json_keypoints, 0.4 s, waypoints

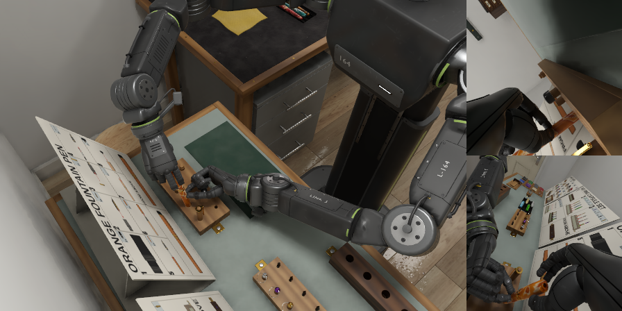R 579 -115 155, -12 4 -99, 32 95 0, 26, tips 13 20 104, 20 58 105, 5 59 105, -8 33 54, -18 32 49. L 556 -104 68, 96 -25 -14, 26 97 0, 0, tips 13 -35 103, 14 -47 105, 6 -37 58, -9 -35 51, -18 -33 46. Base. Camera 791 344 917, -37 -45 -81, -78 63 0
{"right": {"points": [593.3, -119.9, 273.7, 572.0, -136.6, 154.6, 586.7, -93.3, 154.7], "thumb": [12.7, 20.0, 104.3], "index": [20.2, 58.3, 105.3], "middle": [5.2, 58.5, 105.1], "ring": [-8.0, 33.2, 54.3], "little": [-18.1, 32.4, 49.1]}, "left": {"points": [441.0, -73.0, 85.1, 558.4, -93.9, 68.4, 553.3, -113.2, 68.4], "thumb": [12.8, -35.4, 102.7], "index": [13.9, -47.0, 105.2], "middle": [5.7, -36.5, 58.1], "ring": [-8.6, -35.0, 51.2], "little": [-17.5, -33.5, 46.4]}, "base": [0.0, 0.0, 0.000]}

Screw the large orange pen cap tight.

{"right": {"points": [592.7, -122.1, 273.3, 577.6, -136.2, 152.9, 580.8, -91.1, 155.7], "thumb": [12.0, 19.9, 104.3], "index": [20.2, 58.0, 105.3], "middle": [5.2, 58.8, 105.1], "ring": [-8.0, 34.1, 55.1], "little": [-18.0, 32.4, 49.9]}, "left": {"points": [446.1, -71.8, 85.4, 563.6, -92.1, 68.8, 558.5, -111.5, 68.8], "thumb": [13.4, -39.2, 100.9], "index": [14.7, -40.7, 103.2], "middle": [5.7, -36.5, 58.2], "ring": [-8.7, -35.0, 50.2], "little": [-18.0, -33.5, 45.6]}, "base": [0.4, -0.3, 0.000]}
